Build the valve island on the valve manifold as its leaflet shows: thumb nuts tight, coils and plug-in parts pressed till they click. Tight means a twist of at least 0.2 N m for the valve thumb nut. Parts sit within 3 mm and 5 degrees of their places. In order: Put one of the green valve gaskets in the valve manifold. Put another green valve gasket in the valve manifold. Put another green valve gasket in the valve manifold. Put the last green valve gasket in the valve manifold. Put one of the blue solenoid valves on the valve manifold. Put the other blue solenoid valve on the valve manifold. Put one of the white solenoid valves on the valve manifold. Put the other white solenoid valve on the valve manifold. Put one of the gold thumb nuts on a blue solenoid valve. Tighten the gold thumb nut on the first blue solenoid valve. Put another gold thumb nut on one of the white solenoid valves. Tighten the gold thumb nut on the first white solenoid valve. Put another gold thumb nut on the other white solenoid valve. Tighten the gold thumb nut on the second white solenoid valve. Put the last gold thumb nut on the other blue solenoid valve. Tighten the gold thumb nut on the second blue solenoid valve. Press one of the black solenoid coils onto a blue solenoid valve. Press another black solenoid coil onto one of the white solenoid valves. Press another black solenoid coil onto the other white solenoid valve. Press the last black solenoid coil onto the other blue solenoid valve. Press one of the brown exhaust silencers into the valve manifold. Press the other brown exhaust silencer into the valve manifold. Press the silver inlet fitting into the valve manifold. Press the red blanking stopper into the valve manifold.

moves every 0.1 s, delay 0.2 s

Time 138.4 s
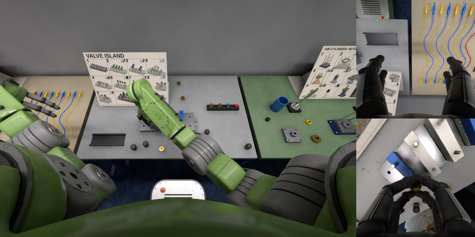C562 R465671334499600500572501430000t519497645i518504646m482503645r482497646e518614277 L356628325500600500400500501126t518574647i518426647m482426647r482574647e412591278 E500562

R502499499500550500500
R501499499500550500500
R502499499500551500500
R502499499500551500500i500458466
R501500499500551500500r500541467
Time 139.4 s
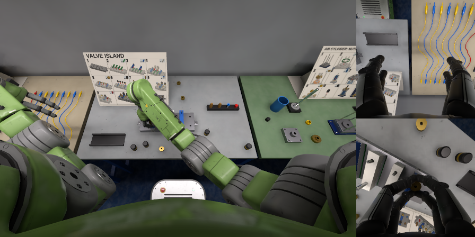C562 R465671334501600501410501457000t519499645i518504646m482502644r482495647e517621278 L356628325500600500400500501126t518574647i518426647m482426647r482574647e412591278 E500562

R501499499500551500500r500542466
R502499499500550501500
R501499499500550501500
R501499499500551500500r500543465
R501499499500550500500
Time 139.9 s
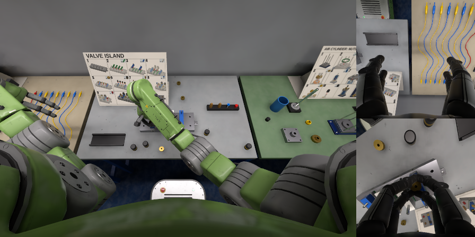C562 R465671334501600500413501550000t519498645i518506647m482502644r482494647e517624279 L356628325500600500400500501126t518574647i518426647m482426647r482574647e412591278 E500562

R501499499500545500500
R501499499500537500500
R501499499500521500500
R501499499500507500500
Rt499521486i500462473m500469478r500537473
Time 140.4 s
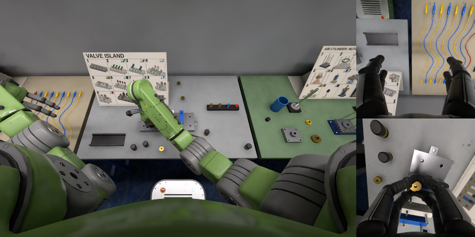C562 R465672334501600499476501597000t519498645i518507648m482502644r482494647e517626279 L356628325500600500400500501126t518574647i518426647m482426647r482574647e412591278 E500562

Rt499518489i500466477m500473482r500533478
Ri500466478m500473483
R501498499501499500500t499511493i500476485m500482489r500524485
R501497499501497500500t499497499i500494495m500499498r500506495
R501496499501492500500t499487502i500508499m500512502r500492499
R501496498500484500500t500487502i500510499m500513502r500491499
R502498498500468500500t500490502m500511502
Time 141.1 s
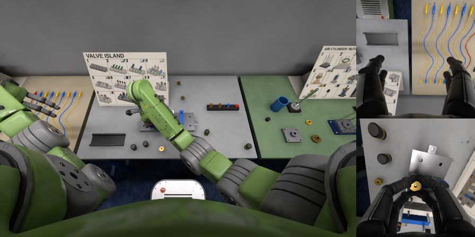C562 R465671334501600499476501597000t519496645i518507647m482503645r482493647e517627279 L356628325500600500400500501126t518574647i518426647m482426647r482574647e412591278 E500562

R502499499500453500500m500506501
R501500499500447500500t500499500
R501499499500446500500m500501500
R501499499500445500500
R501499499500445500500
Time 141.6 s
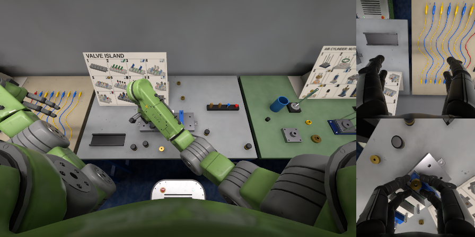C562 R465670334501600501421501562018t519483647i518516646m482516647r482484646e517625279 L356628325500600500400500501126t518574647i518426647m482426647r482574647e412591278 E500562

R501499499500445500500
R501500499500445499500
R501500499500445500500
R501499499501446500500
R501499499501446500500
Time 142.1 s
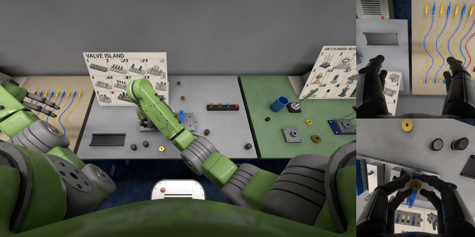C562 R465671334501600501407501463018t519483647i518517646m482517647r482484646e517622278 L356628325500600500400500501126t518574647i518426647m482426647r482574647e412591278 E500562

R501499499500445500500
R501499499500445500500
R501499499500446500500
R501499498500445500500
R501499499501445500500
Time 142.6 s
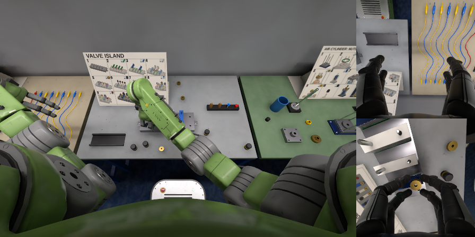C562 R465670334499600501485501401018t519483647i518517646m482517647r482484646e518619278 L356628325500600500400500501126t518574647i518426647m482426647r482574647e412591278 E500562

R501499499501445500500
R501499499500445500500
R501499499500446500500
R501499499501446500500
R501499499500446500500
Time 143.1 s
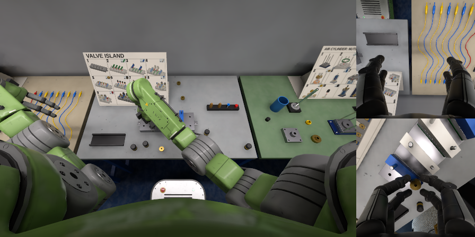C562 R465670334499600500578501437018t519483647i518517646m482517647r482484646e518616278 L356628325500600500400500501126t518574647i518426647m482426647r482574647e412591278 E500562

R502500499500445500500
R501499499500445500500
R501499499501445500500
R501500499501445500500
R502502498500447500500
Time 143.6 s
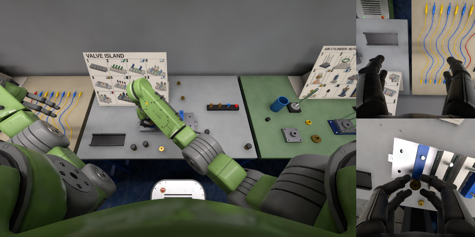C562 R465671334499600499594501535018t519483647i518517646m482517647r482484646e518612277 L356628325500600500400500501126t518574647i518426647m482426647r482574647e412591278 E500562

R501501499500453500500
R501501500500462500500
R501501499500478500500
hold
hold
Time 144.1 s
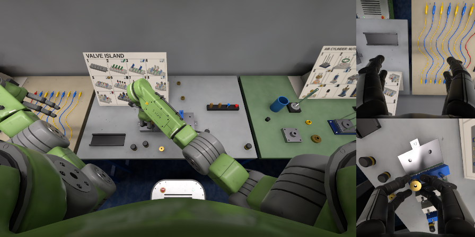C562 R465671334501600499529501596018t519483647i518517646m482517647r482484646e518609277 L356628325500600500400500501126t518574647i518426647m482426647r482574647e412591278 E500562

hold
R501499499t500505500i500496500m500495500r500504500
hold
Rt500505500i500496500m500495500r500504500
Rt500505500i500496500m500495500r500504500
Rt500505500i500496500m500495500r500504500
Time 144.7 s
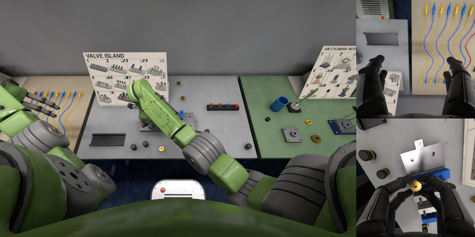C562 R465671334501600499523501597012t519487647i518514646m482514647r482486646e518609277 L356628325500600500400500501126t518574647i518426647m482426647r482574647e412591278 E500562

Rt500505500i500496500m500495500r500504500
Rt500505500i500496500m500495500r500504500
Ri500496500r500504500
R501499499500501500500i500495500r500504500
R501499499500504500500t500513494i500484492m500482491r500516492
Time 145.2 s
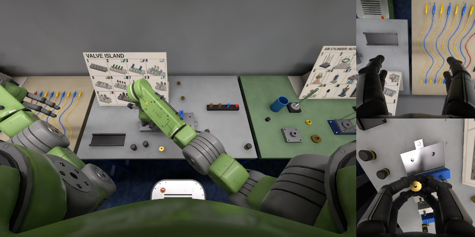C562 R465671334501600499523501597000t519493647i518509646m482508647r482492646e518609277 L356628325500600500400500501126t518574647i518426647m482426647r482574647e412591278 E500562

R501499499500512500500t500524486i500468480m500466478r500532480
R501499499500523500500t500528481i500462472m500460470r500537472
R501498499500535500500i500465474m500464472r500535474
R501498499500545500500t499526482m500463472
R501498499500551500500t499527481i500464472m500462470r500536472
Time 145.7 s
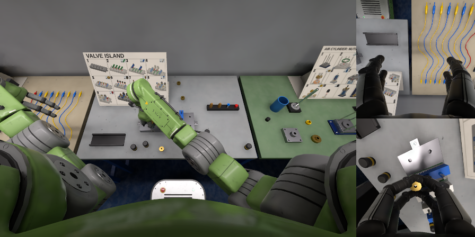C562 R465671334501600499541501591000t519498646i518504645m482503646r482496645e518609277 L356628325500600500400500501126t518574647i518426647m482426647r482574647e412591278 E500562

R501498500501553500500i500463471m500461468r500537471
R501498500501553500500i500463472m500461469r500537472
R501498500500553500500t498528480m500460468
R501499500500553500500m500460468
R501499500501553500500i500463471r500536472
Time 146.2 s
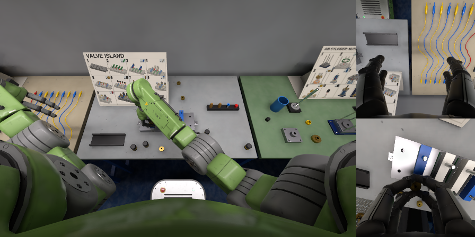C562 R465671334500600499598500520000t520497646i518504645m482503646r482497644e518613277 L356628325500600500400500501126t518574647i518426647m482426647r482574647e412591278 E500562

R501499499501553500500t499530479i500462471m500459466r500537471
R501499499500554500500
R501498500500553500500
R501498499500553500500
R501499499501553500500
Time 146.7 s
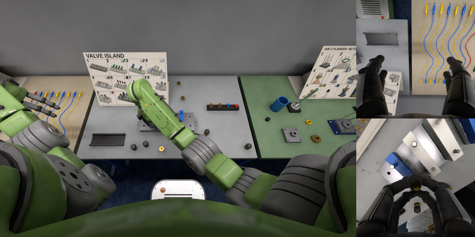C562 R465671334499600500569501428000t519497646i518503644m482504647r482498644e518617278 L356628325500600500400500501126t518574647i518426647m482426647r482574647e412591278 E500562

R501499499501553500500
R502499499500553500500
R502499499500553500500t499531478m500457465
R501499499500553500500
R501499499500554500500
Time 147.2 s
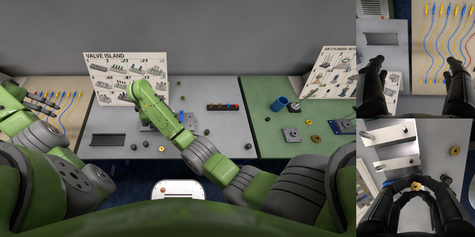C562 R465671334500600501476501403000t519495647i518503644m482506647r482498644e517621278 L356628325500600500400500501126t518574647i518426647m482426647r482574647e412591278 E500562

R501498499500554500500
R501498499500553500500
R501498499500553501500
R502498499501553500500
R502498499500553500500
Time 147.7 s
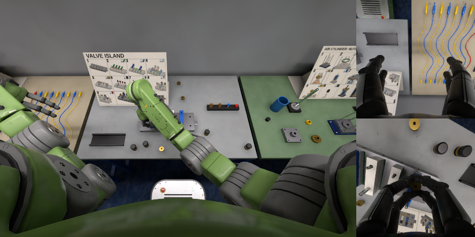C562 R465671334501600501405501469000t519495647i518502644m482505647r482499644e517624279 L356628325500600500400500501126t518574647i518426647m482426647r482574647e412591278 E500562

R501499499500553500500r500535473
R501499499500553500500m500456464
R501499499500553500500i500466473
R501499499501550500500
R501499499501543500500t499532478
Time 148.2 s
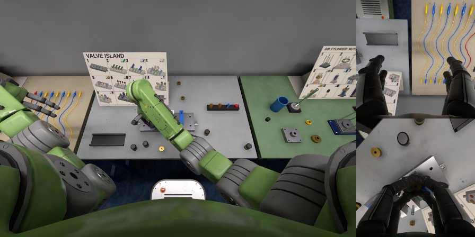C562 R465671334502600500423502564000t519495647i518501643m482507648r482499643e517627279 L356628325500600500400500501126t518574647i518426647m482426647r482574647e412591278 E500562

R501499499500530501500t499532478
R501499499500514501500t499531478i500466474m500456465r500534474
Rt499531479i500468476m500458467r500533476
Ri500467475m500457465r500533474
Rt499533477i500466474m500456464r500534473
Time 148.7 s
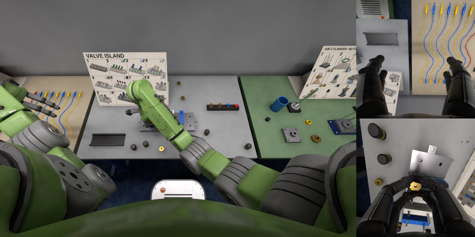C562 R465671334501600499479501598000t519494647i518501643m482507648r482499643e516628279 L356628325500600500400500501126t518574647i518426647m482426647r482574647e412591278 E500562

R501498499500499500500t499530480i500469477m500460468r500531477
R501497499500498500500t499515490i500486491m500477484r500514491
R501497499500495500500t499497497i500507501m500500496r500493501
R501497499500489500500t500489500i500516504m500509499r500484504
R501497499500476500500m500512501
R501498499500460500500t500492501i500513503m500512502r500487503
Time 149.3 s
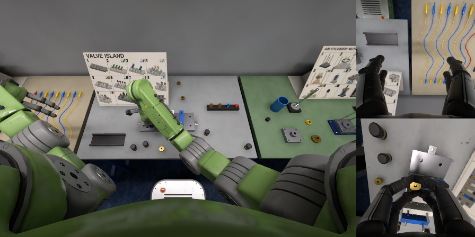C562 R465671334501600499475501597000t519494645i518501642m482505645r482498643e516628279 L356628325500600500400500501126t518574647i518426647m482426647r482574647e412591278 E500562

R501500498500449500500t500497501i500505501m500505501r500495501
R501500499500446500500i500501500m500501500r500499500
R501499499500445500500
R502499499500445500500t500501500
R501499499500445500500
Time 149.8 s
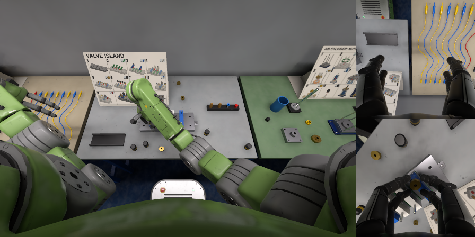C562 R465670334501600500415501553019t519483647i518517647m482517647r482483647e516626279 L356628325500600500400500501126t518574647i518426647m482426647r482574647e412591278 E500562

R501499499500445500500
R501499499500445500500
R501499499500446500500
R501500499500446500500
R501499499500445500500
